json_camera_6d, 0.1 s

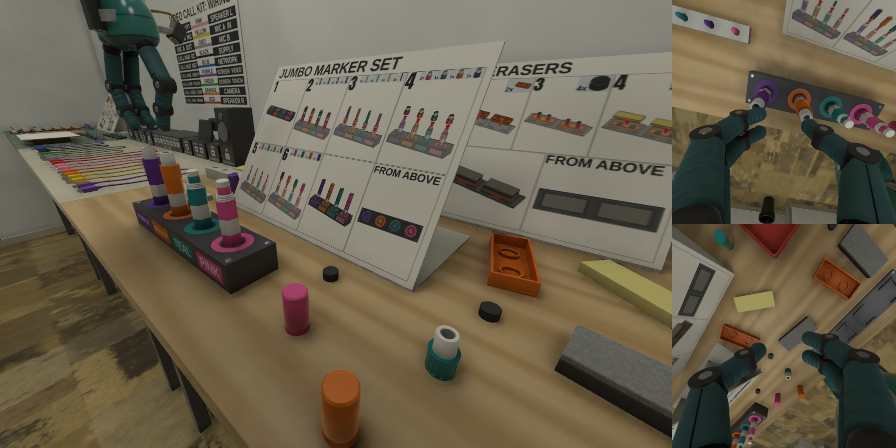R 313 -103 137, 1 91 42, 2 42 -91, 39, tips 0 -29 145, 12 28 146, -12 28 146. L -271 -154 401, -1 91 42, 87 21 -45, 38, tips 0 28 145, 12 -27 146, -12 -27 147. Base. Head 40 25. Camera 206, 0 -91 -42
{"right": {"position": [0.313, -0.103, 0.137], "rotation": [1.000, -0.012, 0.012, 0.015, 0.415, -0.910], "gripper": 0.039, "thumb": [0.000, -0.029, 0.145], "index": [0.012, 0.028, 0.146], "middle": [-0.012, 0.028, 0.146]}, "left": {"position": [-0.271, -0.154, 0.401], "rotation": [0.495, -0.360, 0.791, 0.869, 0.213, -0.447], "gripper": 0.038, "thumb": [0.000, 0.028, 0.145], "index": [0.012, -0.027, 0.146], "middle": [-0.012, -0.027, 0.147]}, "base": [0.000, 0.000, 0.000], "head": [0.697, 0.429]}

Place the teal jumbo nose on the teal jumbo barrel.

{"right": {"position": [0.313, -0.103, 0.137], "rotation": [1.000, -0.012, 0.012, 0.015, 0.415, -0.910], "gripper": 0.039, "thumb": [0.000, -0.028, 0.145], "index": [0.012, 0.027, 0.146], "middle": [-0.012, 0.028, 0.146]}, "left": {"position": [-0.232, -0.149, 0.374], "rotation": [0.409, -0.378, 0.830, 0.912, 0.178, -0.369], "gripper": 0.040, "thumb": [0.000, 0.029, 0.146], "index": [0.012, -0.028, 0.146], "middle": [-0.012, -0.028, 0.147]}, "base": [0.000, 0.000, 0.000], "head": [0.695, 0.429]}
